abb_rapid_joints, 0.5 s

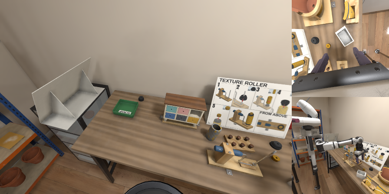R joints 106 93 -80 79 84 -92 -118, 498 -579 166, 8 -17 -98, -100 -4 -8, 78. Torso joints 654. Base. Camera 254 14 615, 75 12 -65, 16 -99 0
MoveAbsJ [105.7,92.9,-79.9,79.5,84.5,-91.9,-118.4], vmax, fine, tool0;
g_MoveTo 78.2;
Set_torso [654.1];
Set_base [0.0,0.0,0.0];

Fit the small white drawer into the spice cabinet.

MoveAbsJ [102.3,87.8,-84.1,68.5,78.3,-85.5,-140.1], vmax, fine, tool0;
Set_torso [652.1];
Set_base [0.0,-0.1,0.0];
